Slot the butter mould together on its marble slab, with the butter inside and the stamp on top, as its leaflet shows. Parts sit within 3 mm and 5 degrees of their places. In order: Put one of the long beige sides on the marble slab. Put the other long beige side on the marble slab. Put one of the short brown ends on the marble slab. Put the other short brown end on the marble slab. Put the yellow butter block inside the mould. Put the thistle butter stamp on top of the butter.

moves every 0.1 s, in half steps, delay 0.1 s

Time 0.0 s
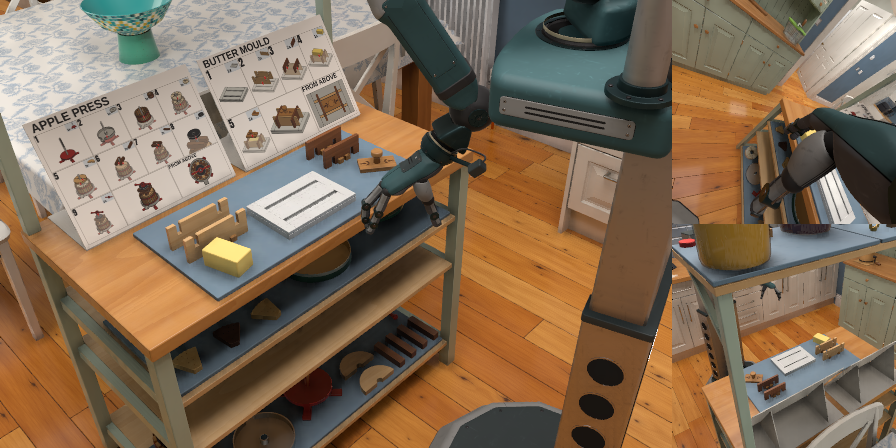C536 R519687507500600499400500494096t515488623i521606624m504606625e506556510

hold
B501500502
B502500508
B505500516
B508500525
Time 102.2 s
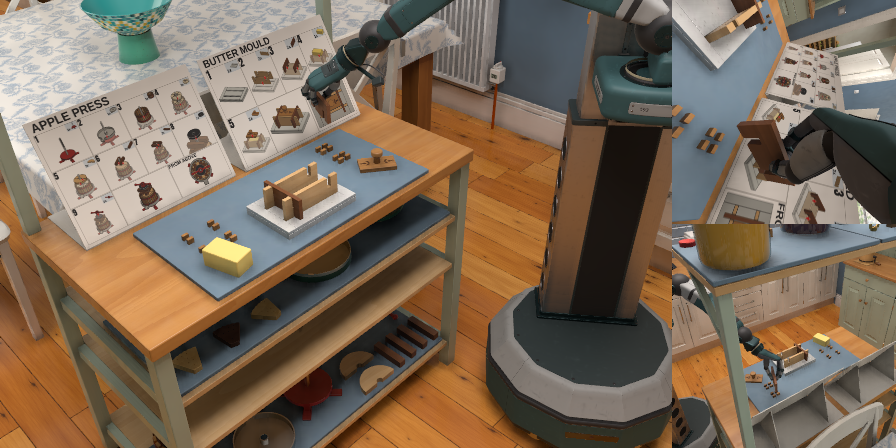C536 R480704669479583552407500462005t515534624i521554626m504555626e589612636

R500500500 B463499529
B471499520
B480500514
R500500500 B490500507
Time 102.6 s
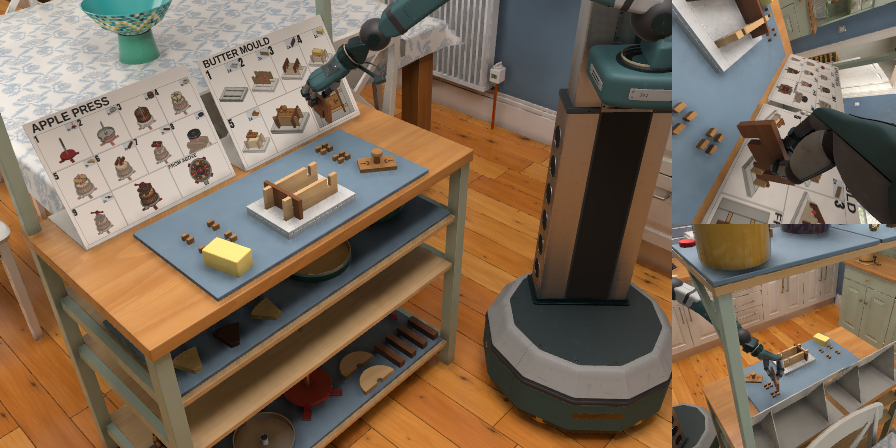C536 R479704669474583550411500454005t515534624i521554626m504555626e591612646

hold
hold
R502498499
hold
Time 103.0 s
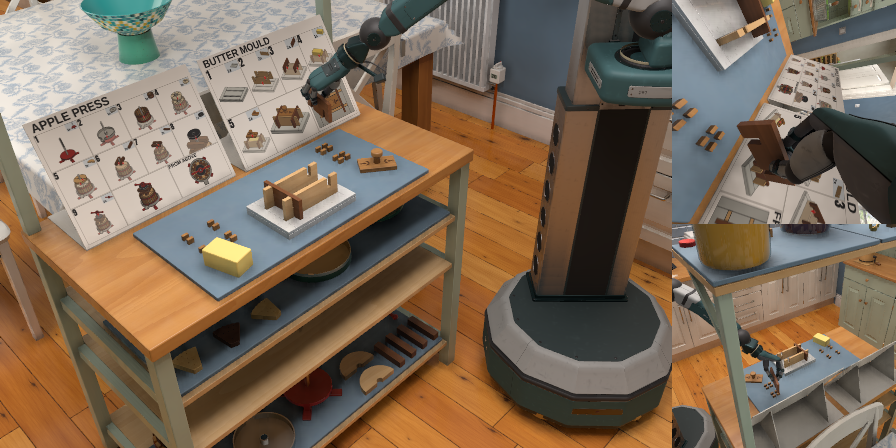C536 R479704670474583550412500453005t515534624i521554626m504555626e591612648

hold
hold
hold
R500500500
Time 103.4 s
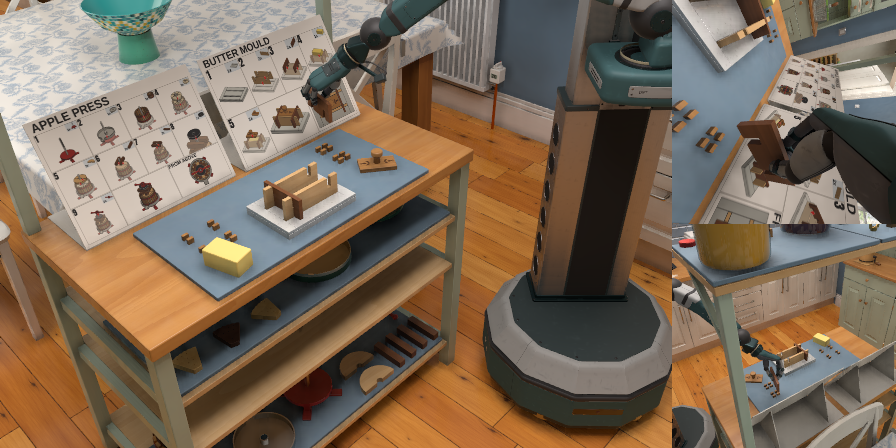C536 R479704669474583550412500453005t515534624i521554626m504555626e591612648

hold
hold
R501498497
R501498494
R499498491
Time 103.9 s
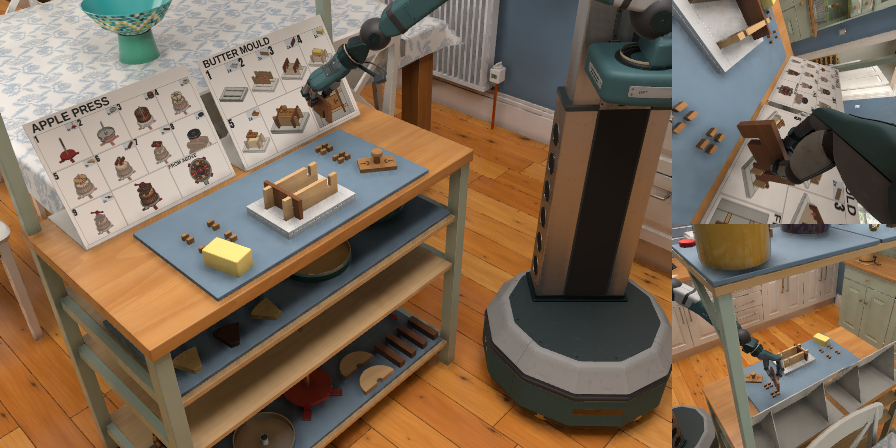C536 R479704669474583550412500453005t515534624i521554626m504555626e591612647

R497500485500498500500
R497500478500496500500
R496500473500496500500
R497498468500496500500
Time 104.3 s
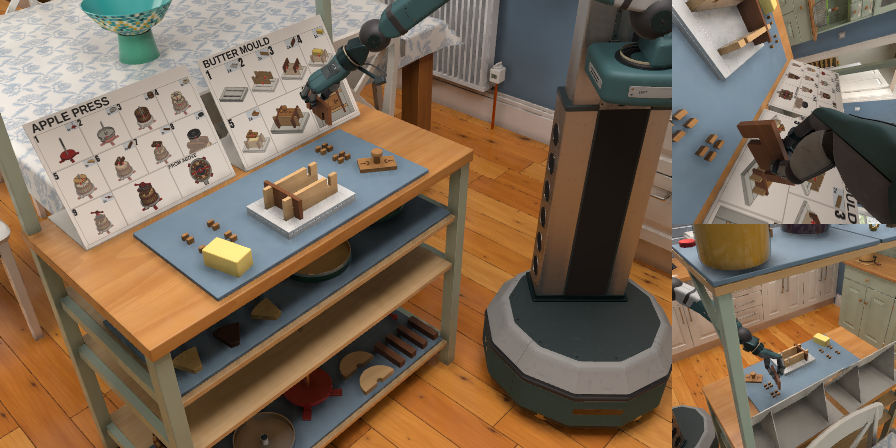C536 R479704665473583549413500451005t515534624i521554626m504555626e591612646

R497498463498496501500
R496500459498494501500
R496500456500494500500
R497500453500494500500
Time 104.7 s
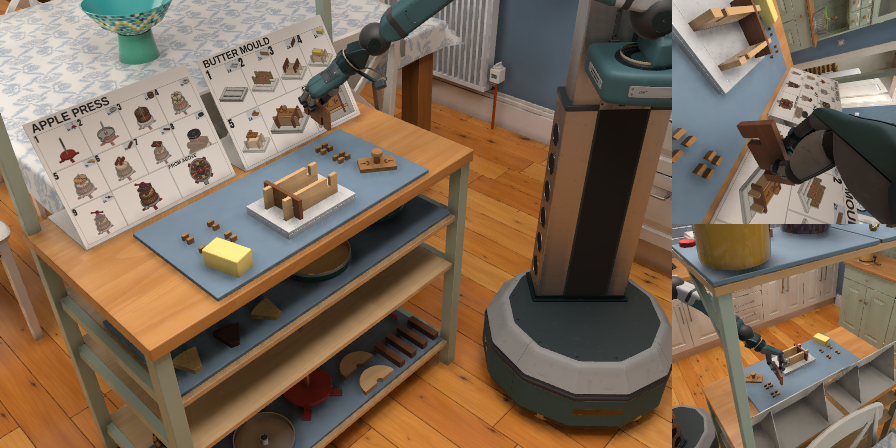C536 R478704657471583548414499448005t515534624i521554626m504555626e591612643

R496498452500494500500
R495498447498492501500t503514496
R496498442498492501500
R497498443497492499500
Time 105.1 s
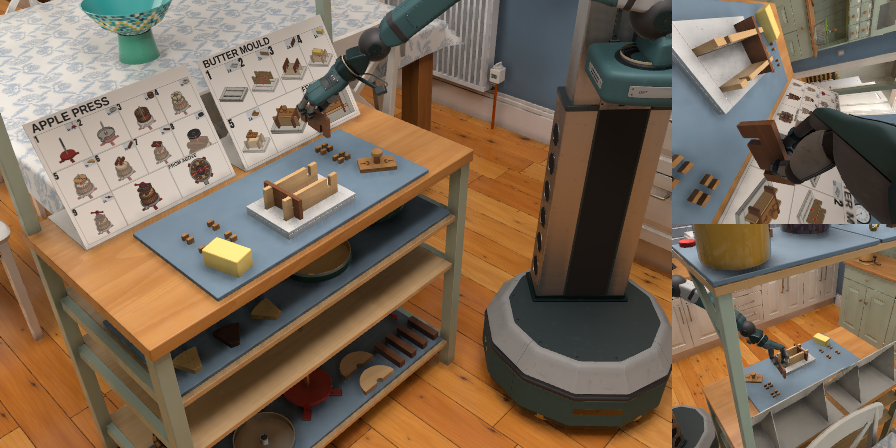C536 R477703647468583546417499444005t515534624i521553626m504555626e591612639

R497498443497492499500
R500500444498492501500
R501500441498492501500
R502500443500492500500
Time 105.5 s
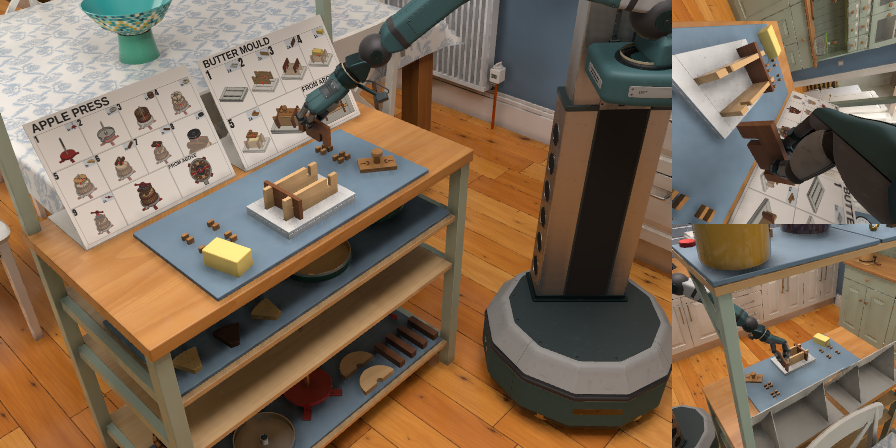C536 R476703635465583543420498440005t515534624i521553626m504555626e591612634

R503500444500492500500
R504502446497492499500
R504502446497494499500
R503502449498494501500
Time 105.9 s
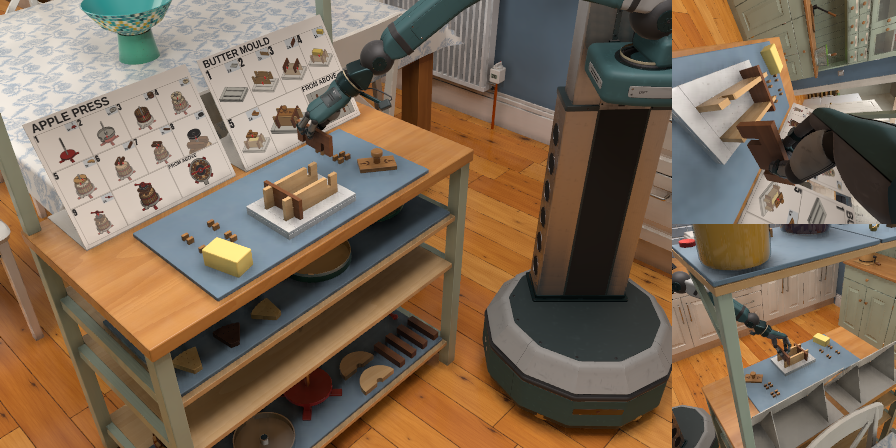C536 R477704623463584541424498436005t515534624i521553626m504555626e591612630

R504502453500492500500
R502504457500494500500
R503506462498496501500
R503510466498496501500
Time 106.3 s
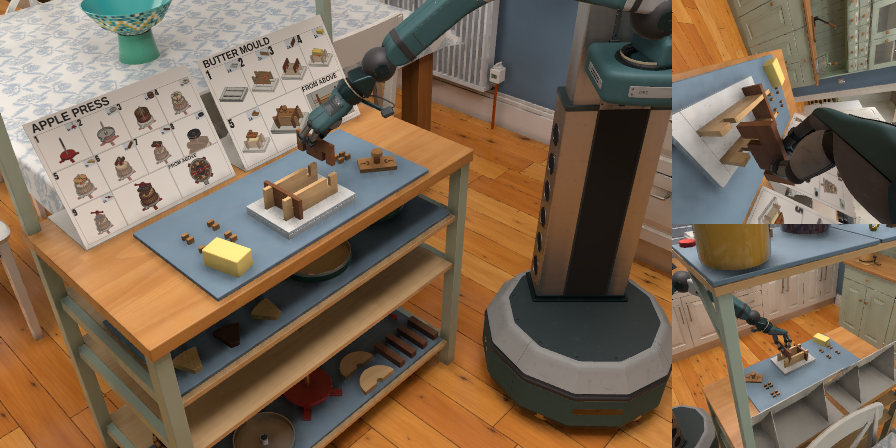C536 R477704614461584539426497432005t515534624i521553626m504555626e591613626

R505512475500496500500
R503514483
R500514490
R501510494
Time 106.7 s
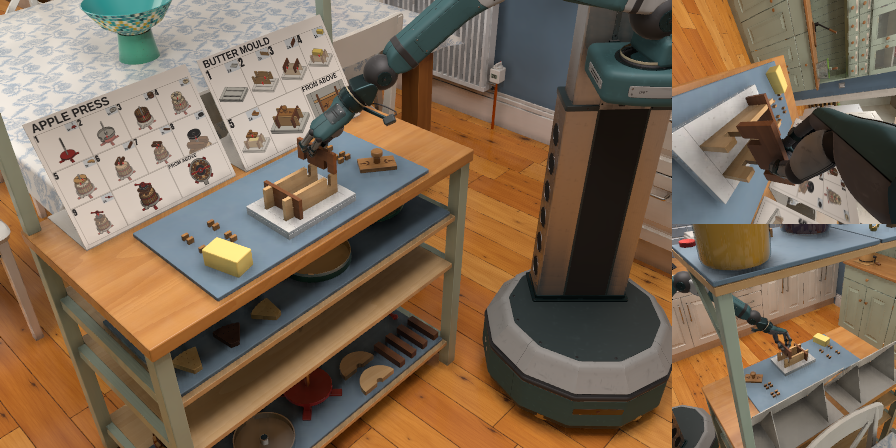C536 R478707609460584538428497431005t515534624i521553626m504555626e591614623

R501506497
R500502500500500500500
hold
R500500500
hold
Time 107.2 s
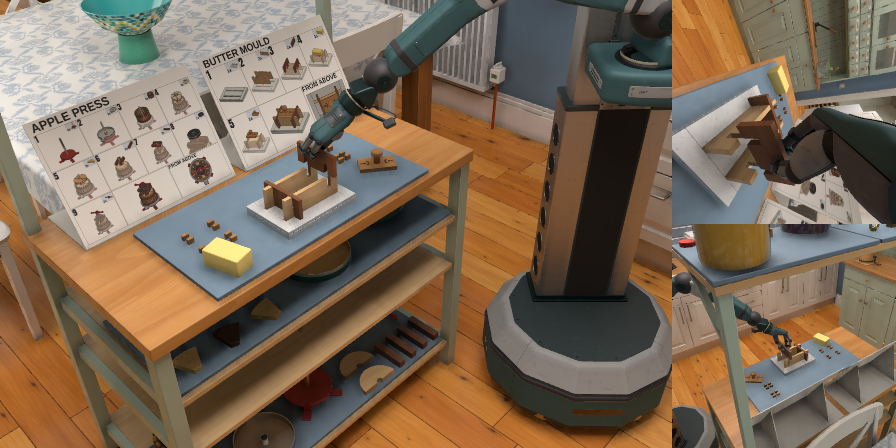C536 R478709609460584538428497431005t515534624i521553626m504555626e590615623

hold
R500502500
R500504500499500498500
R499506498
R499506498499502498500
R500508500
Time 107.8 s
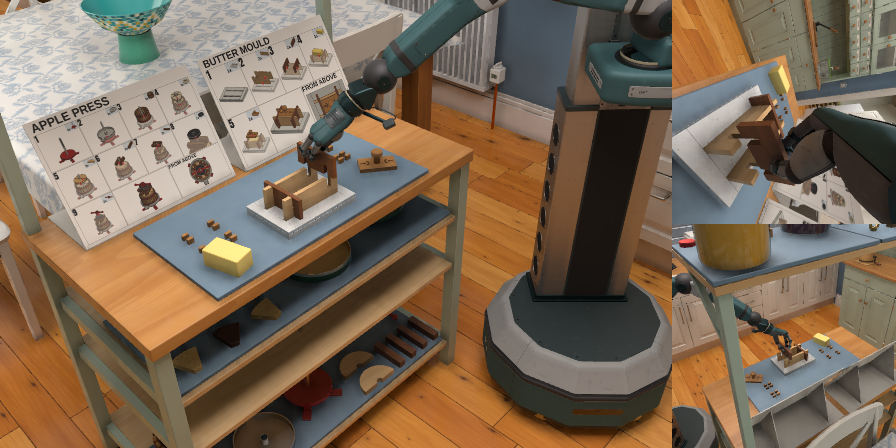C536 R477709609461584538428498431005t515534624i521553626m504555626e590616623

R501508502
R500508500
R500508500
R500510500
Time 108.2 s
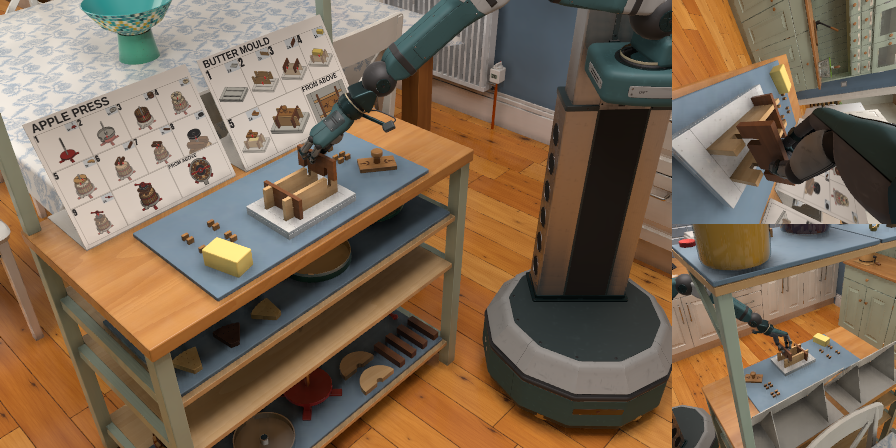C536 R477711609462585537427498431005t515534624i521553626m504555626e589617623

R500510500
R500510500
R500510500
R500510500
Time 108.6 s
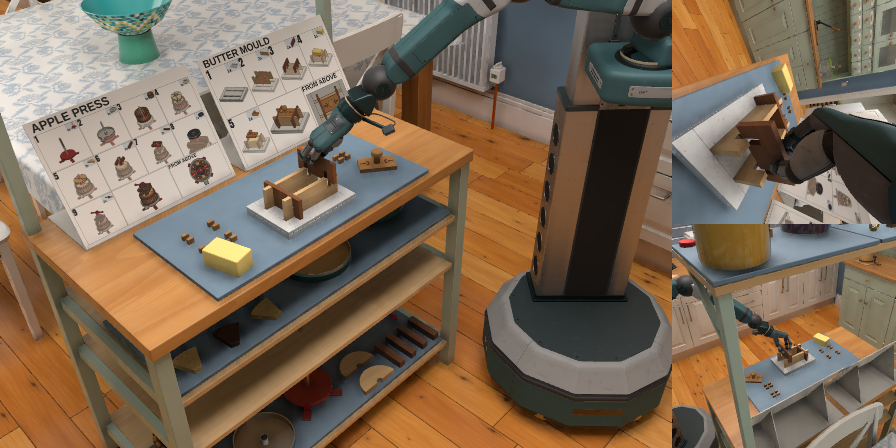C536 R477713609462584537427497431005t515534624i521553626m504555626e589619623

R500510500
R499508498
R499508498
R502506499
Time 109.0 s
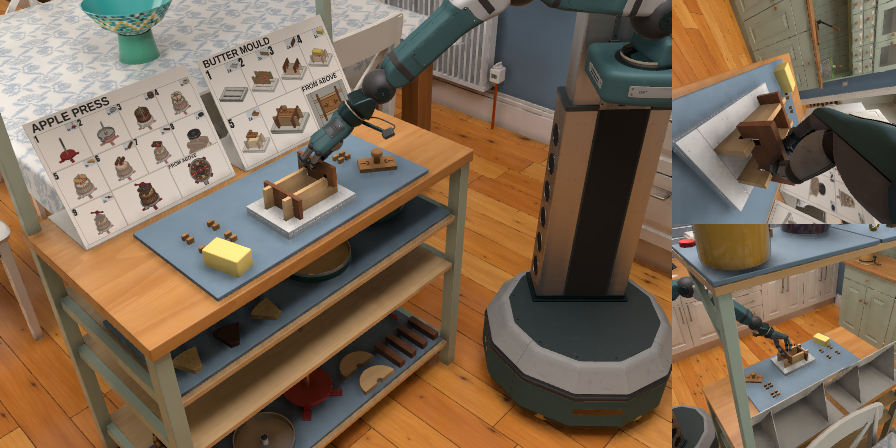C536 R477715609462584537427497431005t515534624i521553626m504555626e588621623

R502506499
R500504500
hold
hold
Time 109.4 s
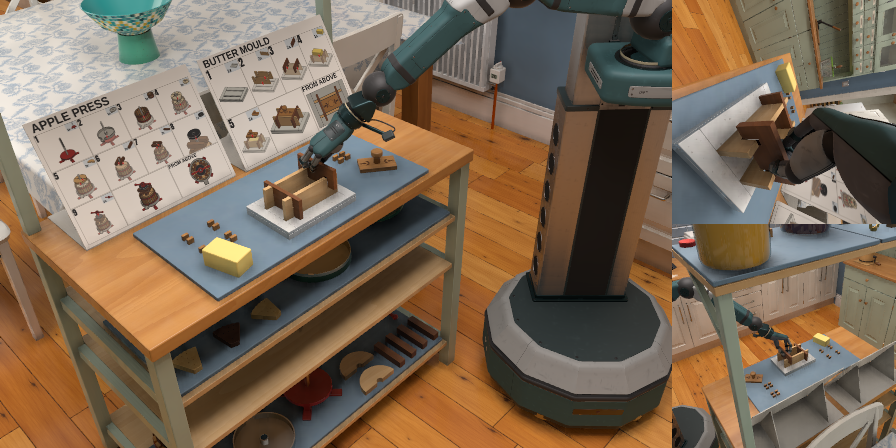C536 R477717609462585537427497431005t515534624i521553626m504555626e588622623

hold
R500500500
R502502499
R502504499
R502504499
R501506502
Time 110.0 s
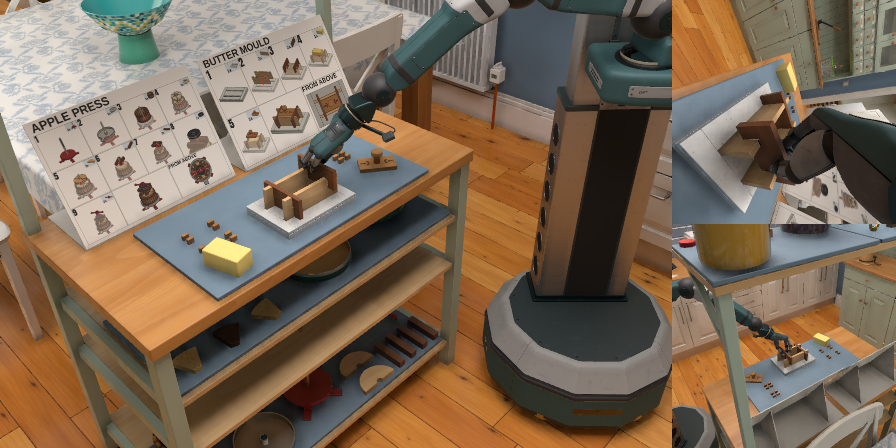C536 R477717609462585537427497431005t515534624i521553626m504555625e588622623

R501506502
R500504500
R500502500
hold
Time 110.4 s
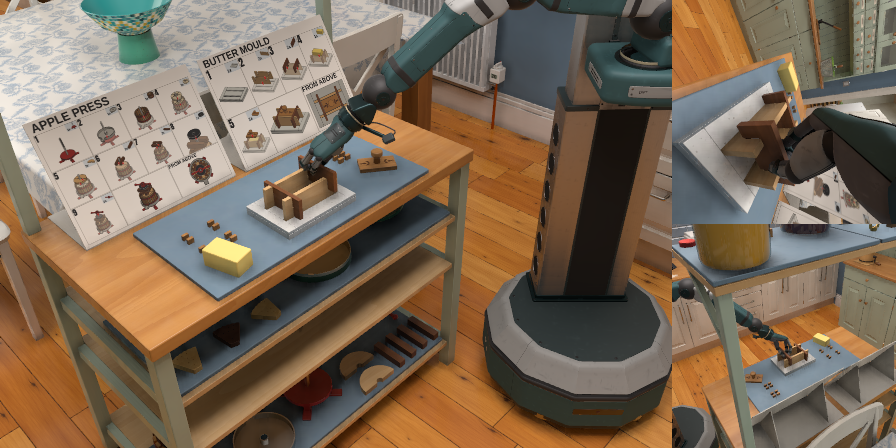C536 R477719609462584537427497431005t515534624i521553626m504555625e588623623

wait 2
R500500500
R500502500
R502504499
R502506499
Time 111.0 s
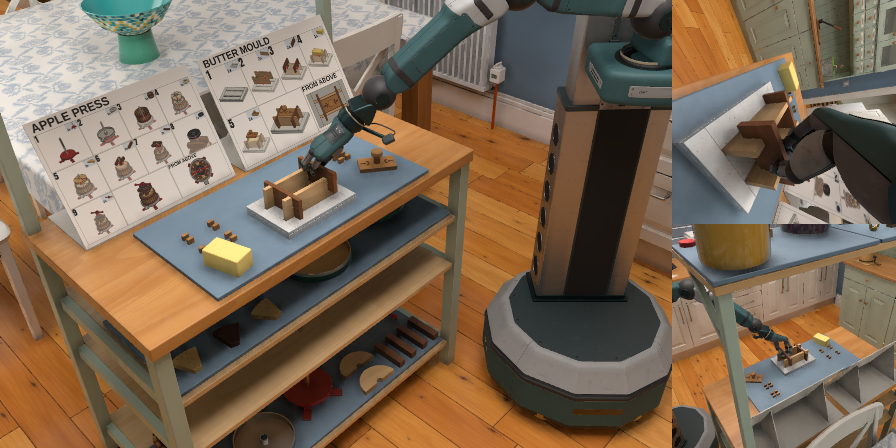C536 R477719609462584537427497431005t515534624i521553626m504555626e588623623

R502508499
R500510500
R500510500
R500510500
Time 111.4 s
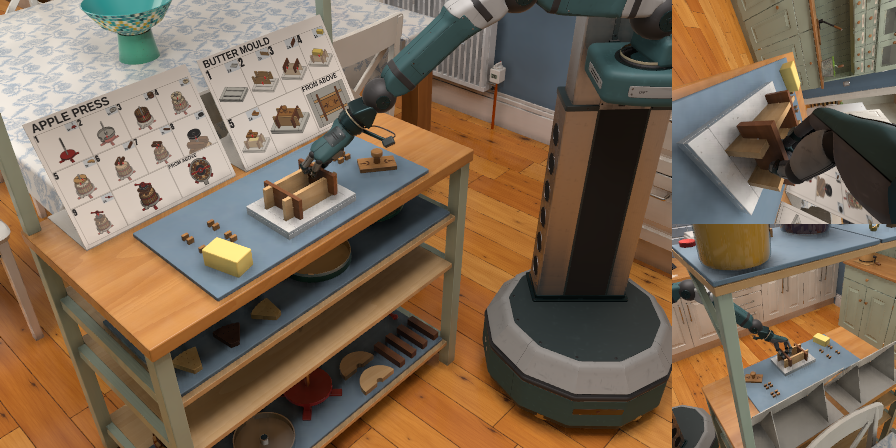C536 R477721609462584537427497431005t515534624i521553626m504555626e588624623

R500508500
R500508500
R502508499
R502506499
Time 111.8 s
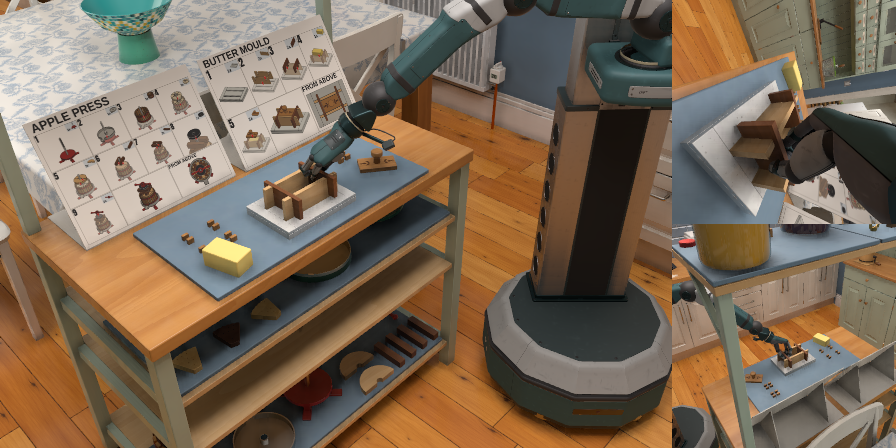C536 R477723609462584537427498431005t515534624i521553626m504555626e587626623

R502504499
R500504500
hold
hold
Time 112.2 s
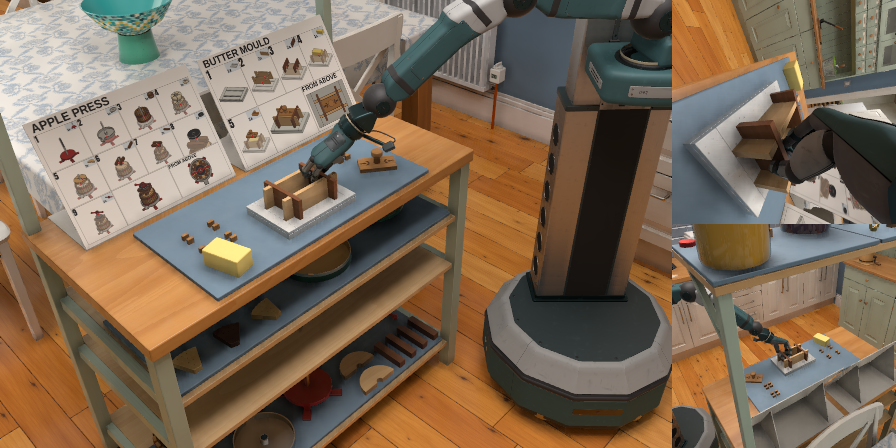C536 R477724609462584537427497431005t515534624i521553626m504555626e587626623

Rt502511497i500490496m500498499
Rt501504499i500497499m500499500
Rt500499500i500501500m500501500
R502502499t500497500i499503500m500503500
Rt500495500i500505500m500505500
Rt501484499i500520499m500515499
R500498500t501475500i500525500m500527500
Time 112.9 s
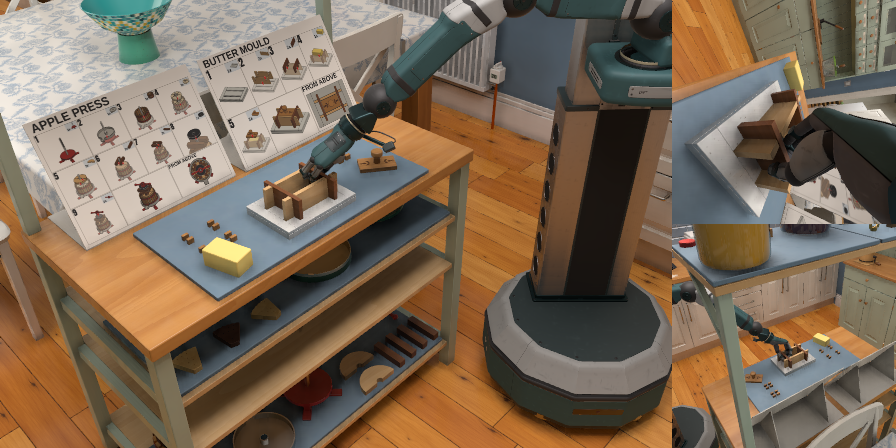C536 R478724609462585537427498431014t514529625i521558626m504559626e587626623

Rt500474500i500529500m500530500
Rt500484500i500519500
hold
hold
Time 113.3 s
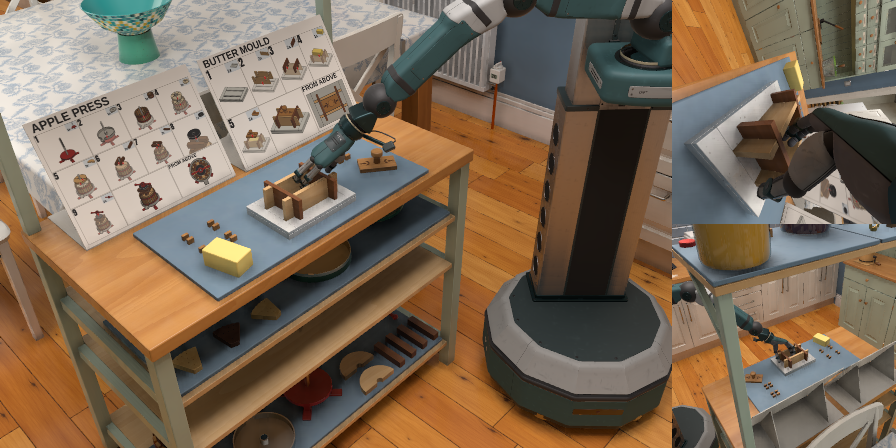C536 R478724609462584537427497431072t515503625i521590626m504590626e587626623

hold
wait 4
R500498500
R500496500
R500492500
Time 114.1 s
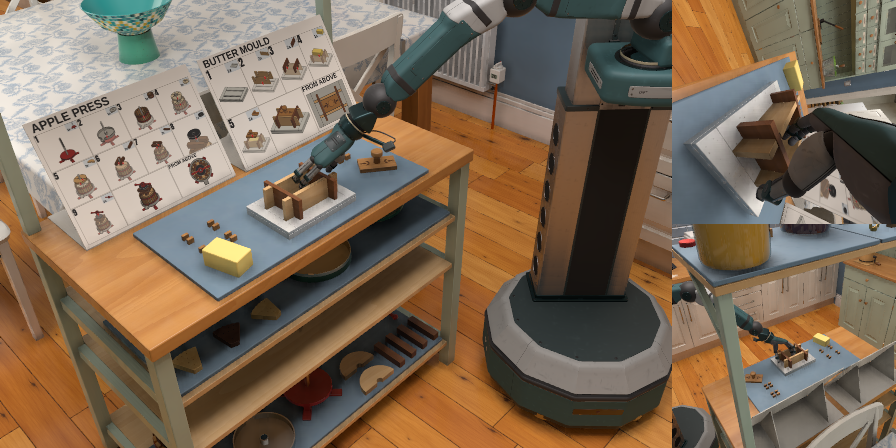C536 R477723609462584537427497431075t515501624i521591626m504592625e587626623

R500484500
R500476500
R502468499
R503464501499502498500
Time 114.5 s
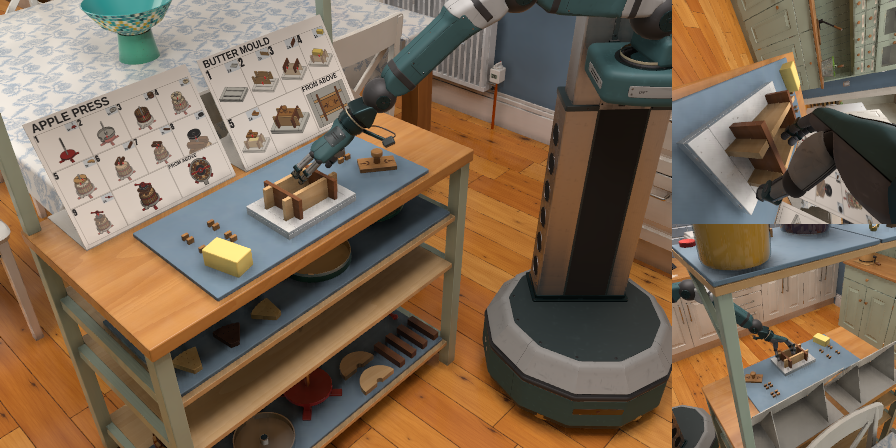C536 R477720609462584537427497431075t515501624i521591626m504592625e588624623

R506460508496506498500
R509462520492512498500
R515468529486518497500
R521478537484522494500
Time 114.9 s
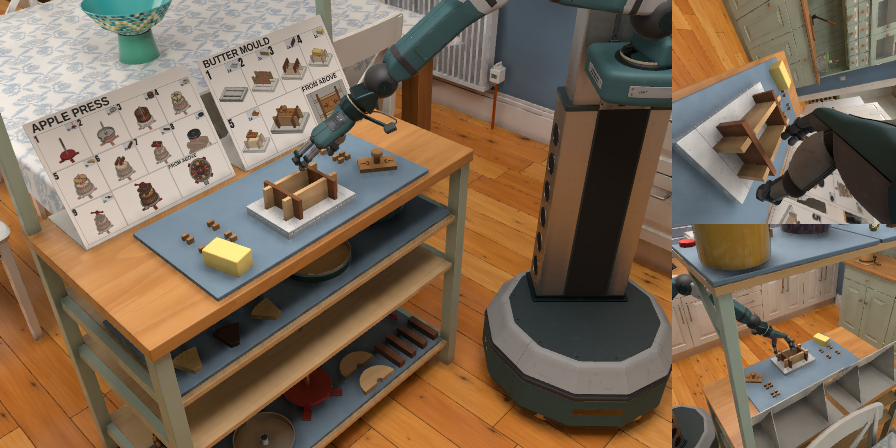C536 R479712611465587535424495436075t515501624i521591626m504592625e589617624

R524486542481524494500
R524490542481526494500
R524492542479526495500
R525494543479528495500
